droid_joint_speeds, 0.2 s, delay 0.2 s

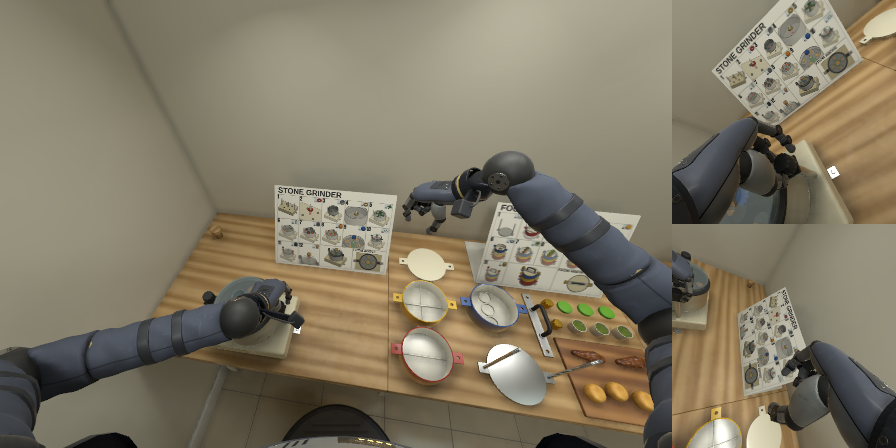R joints 47 51 -42 109 70 -71 -2, 531 -199 376, 0 0 -100, 70 71 0, 27, tips 14 18 124, 15 75 126, 6 44 74, -10 40 66, -22 39 60. L joints 30 49 -75 121 6 -67 72, 408 150 173, 1 0 -100, -99 14 0, 9, tips 0 -30 124, 29 -65 125, 7 -45 70, -10 -42 62, -22 -40 56. Torso joints 921. Base. Head 0 49. Camera 129 1 830, 66 0 -75, 0 -100 0

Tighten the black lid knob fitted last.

[0.00, 0.00, 0.00, 0.01, 0.00, 0.00, 0.01, 0.72, 0.000, 0.000, 0.000, 0.000, 0.000, 0.000, 0.000, 0.000, 0.000, 0.000, 0.000, 0.000, 0.000, 0.000, 0.000, 0.00, 0.00, 0.00, 0.00, 0.00, 0.00, 0.00, 0.91, 0.000, -0.040, -0.003, 0.006, 0.037, -0.004, 0.000, 0.000, 0.000, 0.000, 0.000, 0.000, 0.000, 0.000, 0.000, 0.000, 0.000, 0.000, 0.00, 0.00, 0.00]
